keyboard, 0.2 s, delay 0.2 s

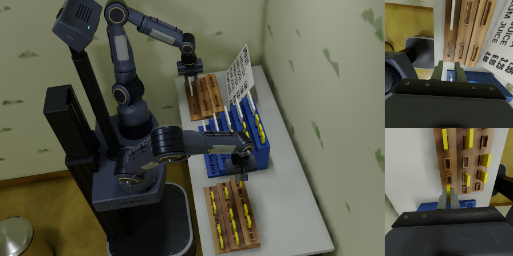R 84 1251 807, 0 100 0, -99 0 -14, 7. L -100 1186 1305, 0 100 0, 99 0 13, 28. Base. Camera 1370, -6 75 65, 100 8 0

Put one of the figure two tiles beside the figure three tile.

R> a1 r14 w46 x7
